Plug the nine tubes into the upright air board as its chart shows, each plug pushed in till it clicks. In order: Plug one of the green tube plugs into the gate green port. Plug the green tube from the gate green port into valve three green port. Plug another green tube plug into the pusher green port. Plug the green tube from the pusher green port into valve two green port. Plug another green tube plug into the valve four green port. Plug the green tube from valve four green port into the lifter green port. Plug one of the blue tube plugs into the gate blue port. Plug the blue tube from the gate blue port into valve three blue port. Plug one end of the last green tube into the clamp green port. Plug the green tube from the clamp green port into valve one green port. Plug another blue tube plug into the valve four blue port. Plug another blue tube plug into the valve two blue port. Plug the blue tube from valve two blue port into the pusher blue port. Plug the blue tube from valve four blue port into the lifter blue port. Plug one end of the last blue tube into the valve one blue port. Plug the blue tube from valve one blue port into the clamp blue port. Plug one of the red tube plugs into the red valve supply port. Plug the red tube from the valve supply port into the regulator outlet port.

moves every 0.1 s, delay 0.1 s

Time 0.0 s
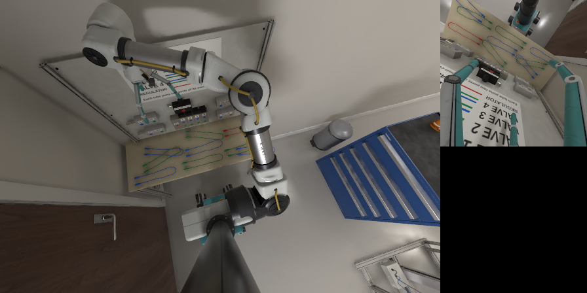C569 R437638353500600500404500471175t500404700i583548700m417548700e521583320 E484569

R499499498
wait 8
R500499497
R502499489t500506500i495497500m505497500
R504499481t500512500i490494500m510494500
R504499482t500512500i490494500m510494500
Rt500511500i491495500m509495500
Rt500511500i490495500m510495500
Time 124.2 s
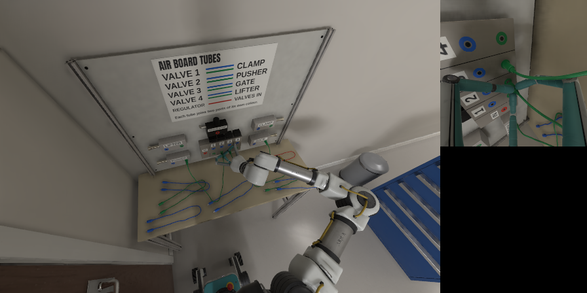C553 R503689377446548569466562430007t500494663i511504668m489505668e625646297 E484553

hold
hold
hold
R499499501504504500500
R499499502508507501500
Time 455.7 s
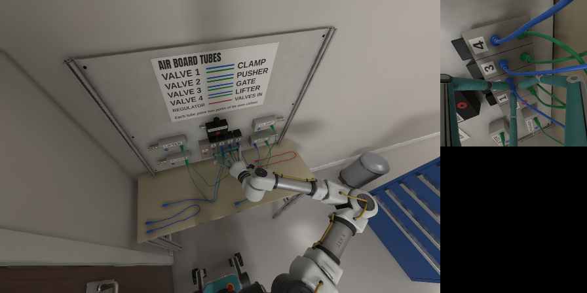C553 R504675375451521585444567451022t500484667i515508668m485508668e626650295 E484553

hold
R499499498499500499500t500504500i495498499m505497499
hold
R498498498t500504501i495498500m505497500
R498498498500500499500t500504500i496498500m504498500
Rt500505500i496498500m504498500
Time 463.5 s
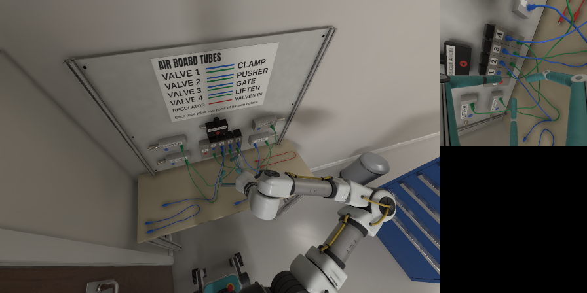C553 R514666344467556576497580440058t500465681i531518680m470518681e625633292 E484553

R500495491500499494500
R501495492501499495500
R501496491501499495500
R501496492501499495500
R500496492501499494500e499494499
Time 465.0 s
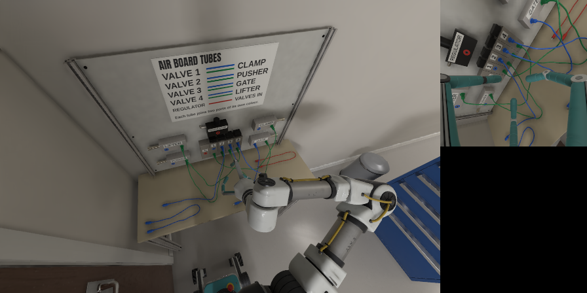C553 R516663336477559577517581443058t500465681i531518680m470518681e620625294 E484553

hold
R486505495499493499500t500504488i496498488m504498488
R474512491497485498500t500510487i491495487m508495487
R464517488496479498500t500512490i490494490m509494490
R461519488495476498500t500510497i491495497m508495497
R460519487495476498500i495497499e500512505
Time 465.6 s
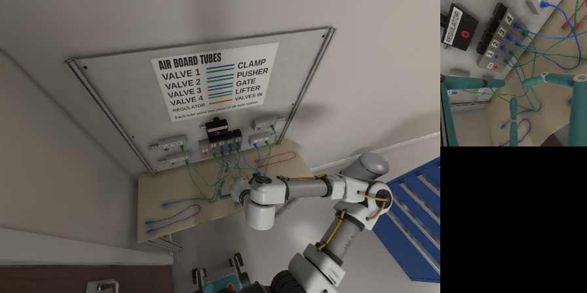C553 R508667334466562571528578444036t500476668i521512668m478512668e619626296 E484553

R459519487495476497500t500501499i499500499m501500499
R459519487496476497500t500505498i495497498m505497498
R459519487496475497500t500502500i498499500m502499500
R460519487496475497500t500504498i495497498m505497498
R460519487496475497500t500499501i500500501m500500501
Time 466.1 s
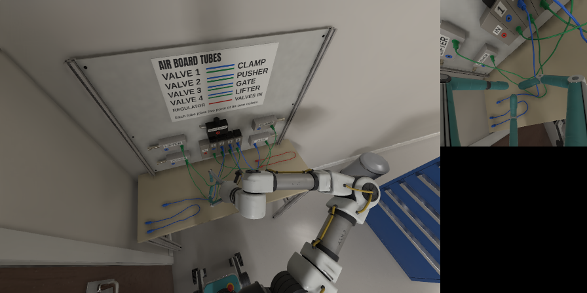C553 R490676327448569551550573452023t500482667i515509667m485509667e615630301 E484553

R460519487497476496500i501500501
R459519487497476496500e479511519
R459519487498476496500e476509519
R459519487498476496500
R460519487498476496500
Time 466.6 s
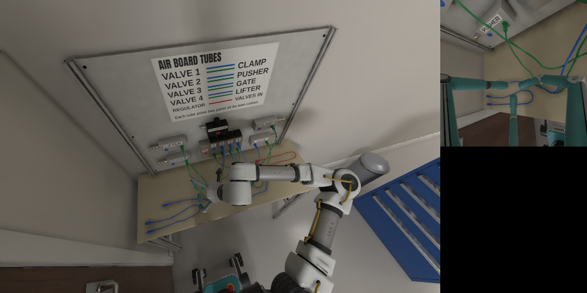C553 R474684320439574529568567470023t500482667i516509667m485509667e606633308 E484553

R460519487498476495500
R460519487499476495500
R459519487499476495500
R459519487500476495500
R460519488500476495500
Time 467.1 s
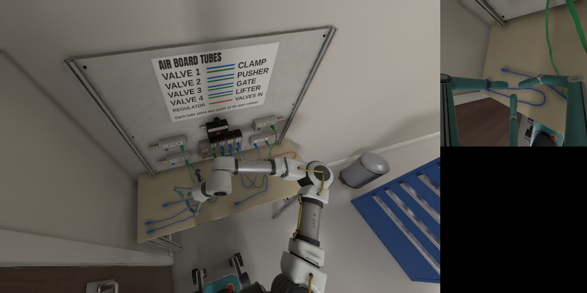C553 R457693314439579506579561494023t500482667i516509667m485509667e591638318 E484553

R460519489500476495500e455517516
R461518493500478496500
R464517505501481497500
R469515516501486498500
R479510516501491499500
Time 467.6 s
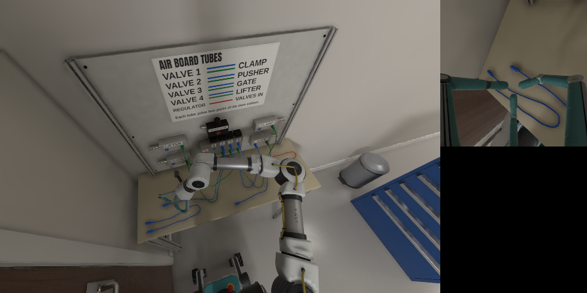C553 R443701311446583488581555519023t500482667i516509667m485509667e572644324 E484553

R489505509
hold
R499499500
hold
hold
R492511497500501499500
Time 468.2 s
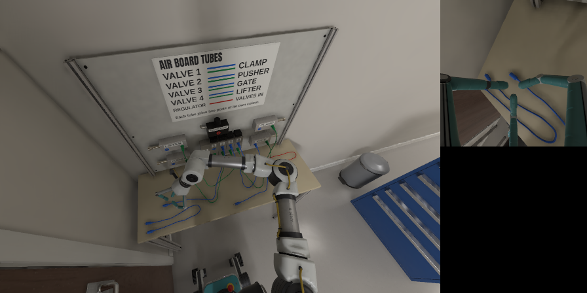C553 R439703314447584485580555524023t500482667i516509667m485509667e566648325 E484553

R484524495
R479533494
R479533494
R483526495
R487520495
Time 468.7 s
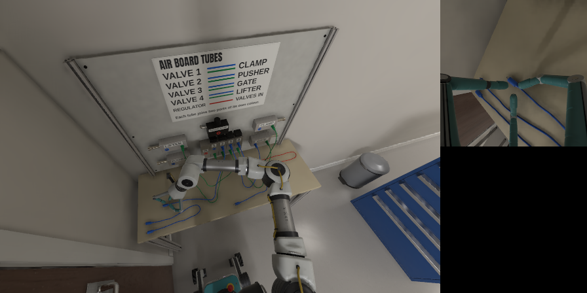C553 R433714313448584485581554523023t500482667i516509667m485509667e560652326 E484553

R490514496500500500500
R492510497
R495506498
R497503498
hold
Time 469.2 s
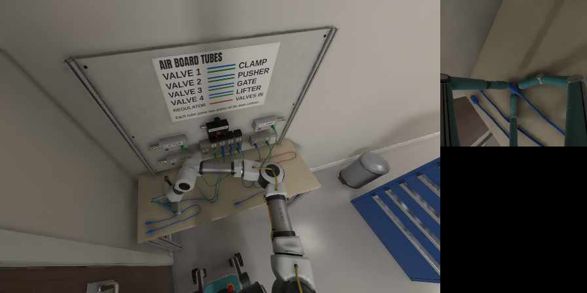C553 R429719312448584485581554523023t500482667i515508667m485508667e556655326 E484553

Ri500501501m499501501
hold
Rm499502501
Rt500505500i496499501m504499501
hold
Rt500505500i496498501m504498501
R500501499t500505500i496498500m504498500
Rt500499500i496498500m500501500
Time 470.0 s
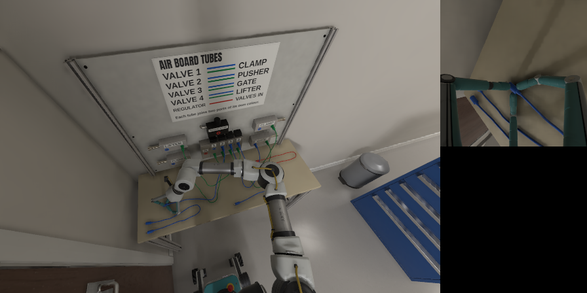C553 R429719312448584485581554523014t500486667i512506667m488506667e556655326 E484553

Rt500502498i497499498m503499498
Rt500504498i496498497m505498497
Rt500504498
Ri495499497m506498497
Rt500503499i494498496m507497496
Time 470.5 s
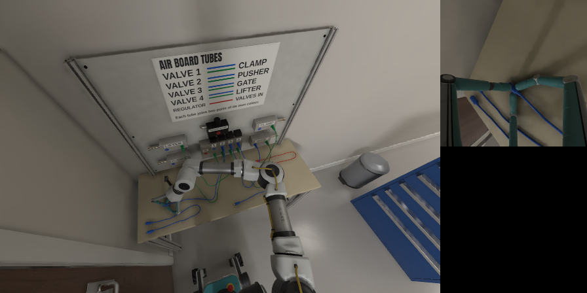C553 R429719312448584485581554523012t500489666i511505667m488506667e556655326 E484553

Ri493498496m508497496
Rt500503499i492497495m509496495
hold
Rt500504499i490497494m510496494
hold
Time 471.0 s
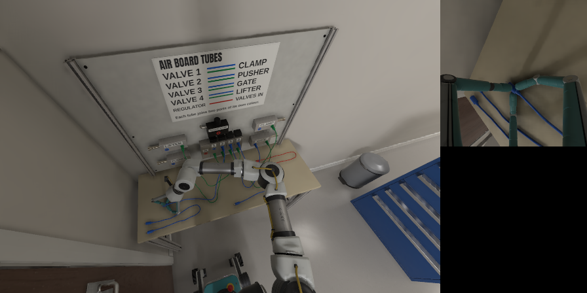C553 R429719312448584485581554523010t500490665i511505667m489505667e556655326 E484553

hold
R500495498
R500489498t500502500m511496493
R500482498e501488499
R500476499500501500500t500501501m511496494e502485499
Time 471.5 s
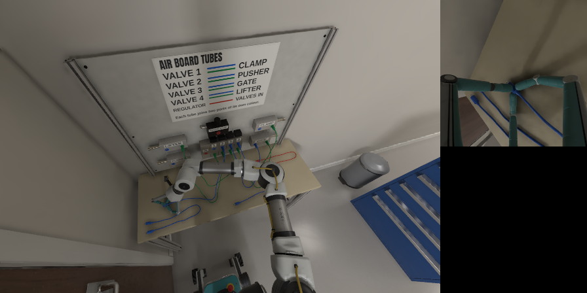C553 R429718312448584485581554523009t500491665i511504667m489505667e556655326 E484553

R501474499501505501500i489498494e505483499
R502475500501509501500
R503479501502514503500i489499495m511497495
R504481502503518504500
R504485502503521504500i489499494m511497494
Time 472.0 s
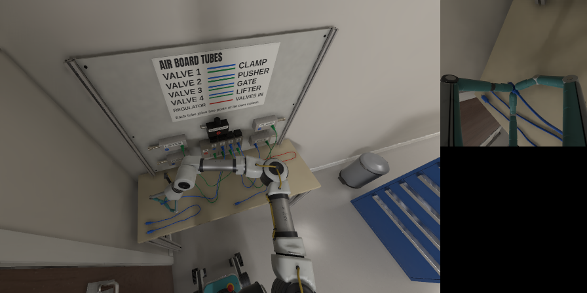C553 R430709313446583490582555517009t500491666i510504666m489505666e558647325 E484553

R504486503504522504500
R503487503504523504500
R504487503504523503500
R504487502504523503500e494467492
R504487503505523502500
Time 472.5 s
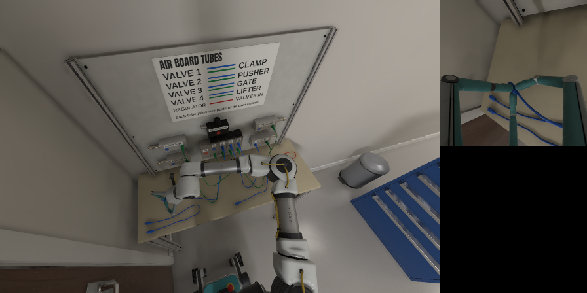C553 R431703316441580512580560494008t500492666i510504666m489505667e561636324 E484553

R505486504505523502500t500499500i489499495m511498494
R506486505505523502500
R509485508505523502500
R510485509506524502500m512497493
R511484510506524501500
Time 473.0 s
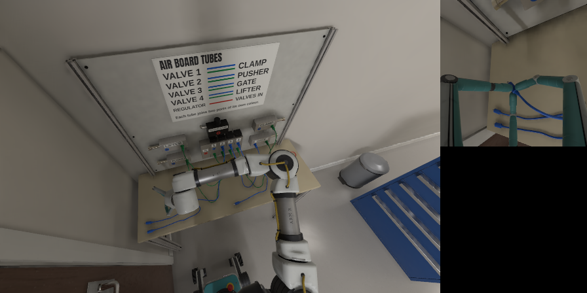C553 R434698321446576536572564474009t500491666i510504666m489505667e556624321 E484553

R512483510506524501500i489500495m511498494e483477490
R512483511506523501500e479479489
R512484511506523500500e477481489
R511486513506523500500i489500495e476483489
R509488515506523499500t500500501
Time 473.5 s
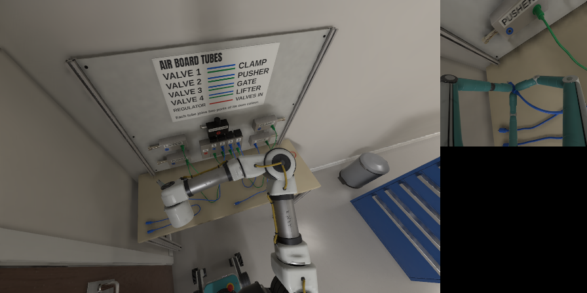C553 R440691327460571557559568457009t500491666i510505666m489505666e549615316 E484553

R508490517506523499500
R507492519506523499500m512498493
R506494521506523499500
R504496523505521499500
R501499526504516498500
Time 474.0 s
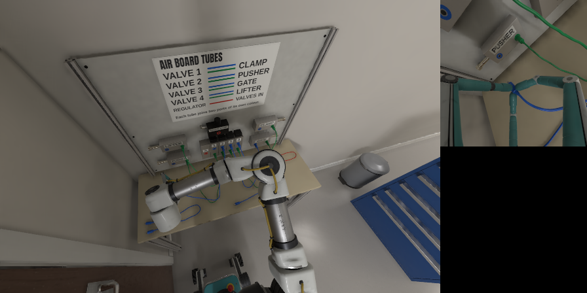C553 R446687335482567572544571445009t500491666i510505666m489505666e538610312 E484553

R497502530503511499500
R493504533
R491506533
R493505524
hold
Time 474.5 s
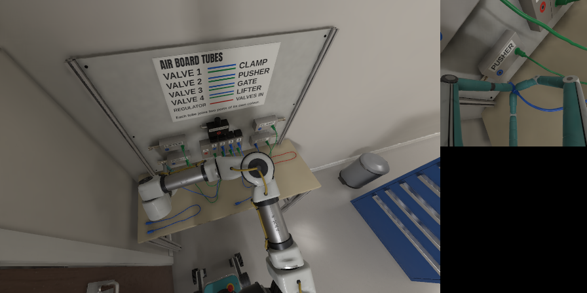C553 R445688348494564577536573442009t500491666i510505666m489505666e532613312 E484553

hold
Rm512499493
hold
hold
R498499503501500500500
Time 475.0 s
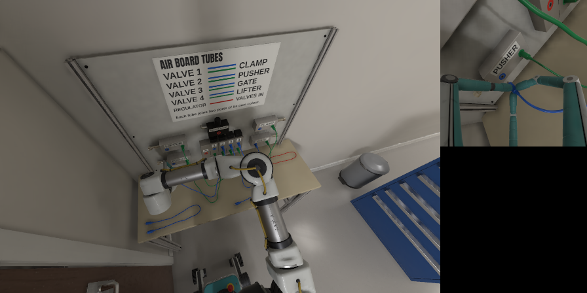C553 R445689352494564577536573442009t500491666i510505666m489505666e532614312 E484553

R496499507503500500500
R495499510504501500500
R495499510504501500500
R496498509e495501499
R497499507e499501500
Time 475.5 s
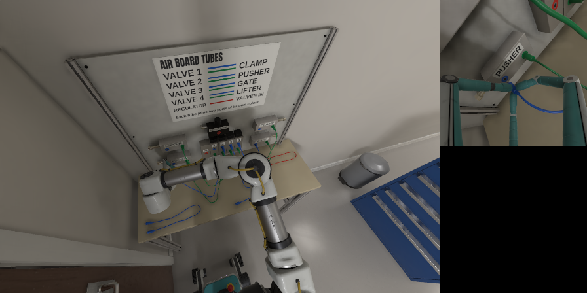C553 R443688355495561579535575444010t500491666i510505666m489505666e530615312 E484553

R497499505e498501500
R497499504501500501500
R498499503504499501500i489499495
R498499503507498502500m512498494
hold
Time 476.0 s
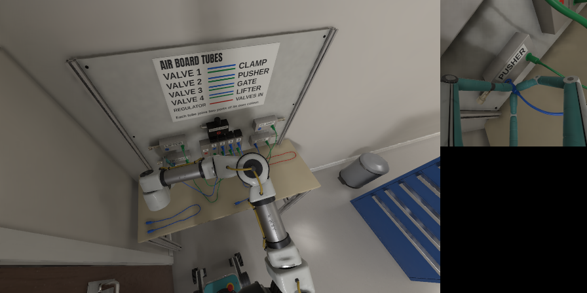C553 R442689358494560580534576446010t500491666i510506666m489506666e529615313 E484553

Rt500504496i491495495m509494496
hold
hold
Rt500501500m509496496
hold
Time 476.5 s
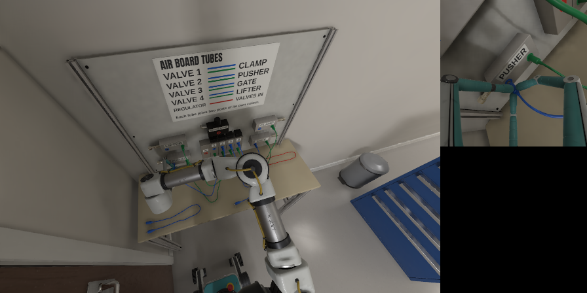C553 R442689359492555583534580450008t500493663i511506666m489505666e529615312 E484553

R499498501503499501500
R499498502508498502500m510496495
R499499502513497503500
R499499503516497504500
R498499503517496504500i491496496m510497495
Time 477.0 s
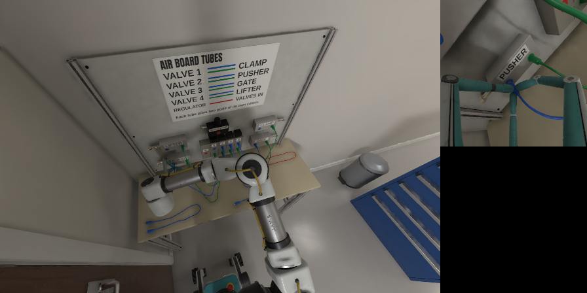C553 R442688359490550586534583456008t500493664i511506666m489505666e528614312 E484553

R498498504517496505500
R499497503514497504500
R499497503
Ri490497496
hold
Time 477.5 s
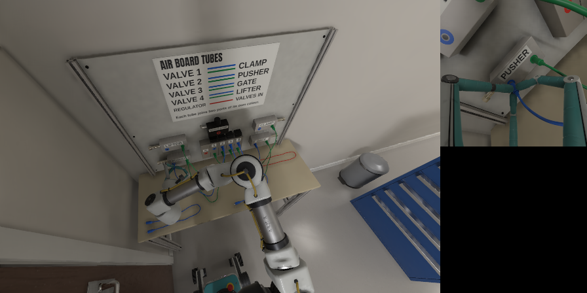C553 R441687360483531594531592475008t500493664i511505666m490505665e525615311 E484553

R499498502501500500500
hold
hold
Ri492498497m507498497
R499498501500500500500i497499499m503499499
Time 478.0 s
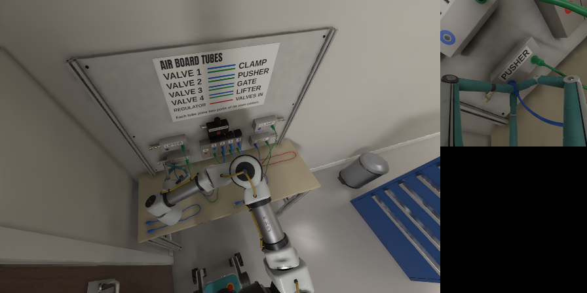C553 R441687360483529594530592477008t500493664i511505666m490506665e525615311 E484553

R499499500500499500500t500499500i500500501m500500501
R500499498t500498500i501500500m499500500
R501501495500499500500t500497500i502501500m498501500
R502501493500499500500t500497500m498502500
R503502490499498500500t500497500i503502500m497502500e503496499
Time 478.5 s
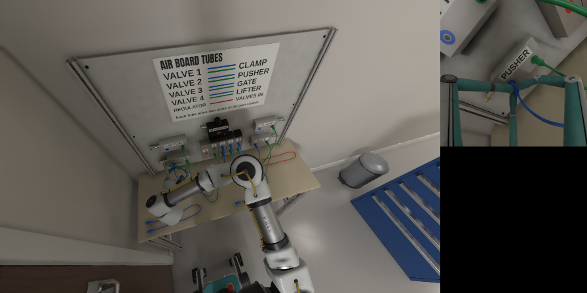C553 R441687360482529594531592477011t500491664i512506666m488506666e525615311 E484553

R503501490t500496501i502501500m499501500e503496499
R502501492t500495502i501501501m499501501e500498499
Rt500496503i500501501e500500500
Rt500497502
Rm500500501
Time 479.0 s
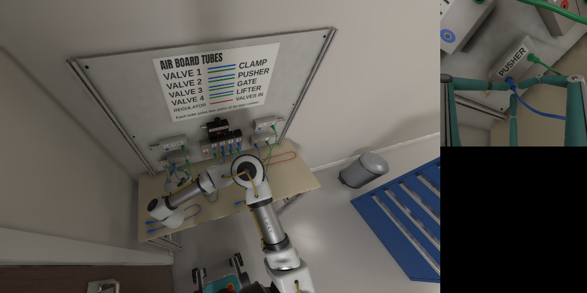C553 R442688357480530593531592477020t500485666i515508667m486508666e526613311 E484553

hold
hold
R500498499t500504500i496498500m504498500
R500497499501500499500
Rt500504500i496498500m504498500
Rt500504500i496498500m504498500
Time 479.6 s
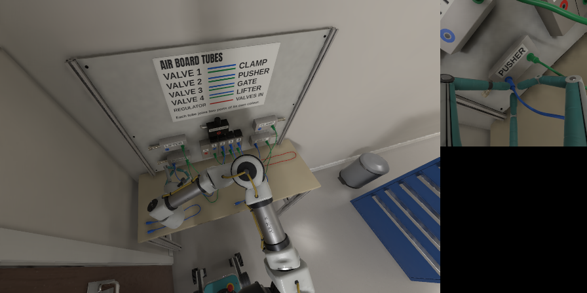C553 R442688356480530593531592477014t500487667i512507667m488507667e526613310 E484553

R499498499t500504500i496498500m504498500
R499498500t500504500i496498500m504498500
R498497501t500504500i496498500m504497500
R497496503t500504501i501500500m499500500
R497497505t500500501i499499499m501499499
